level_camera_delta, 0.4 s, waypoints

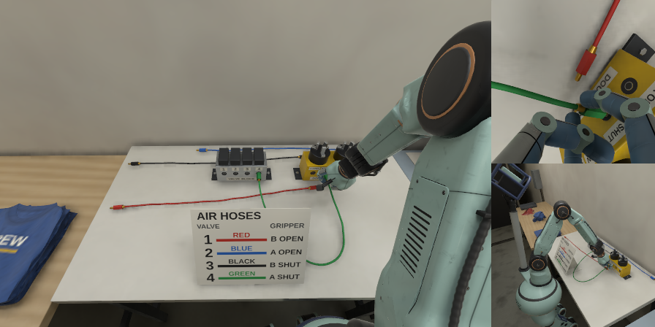R 305 614 462, 0 93 37, -1 -37 93, 26, tips 0 28 102, 15 8 145, -15 8 145. Base. Camera 670, 0 74 67, 100 0 0

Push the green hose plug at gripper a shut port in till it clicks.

R500500500500500500477t500499499i487494493m513493493
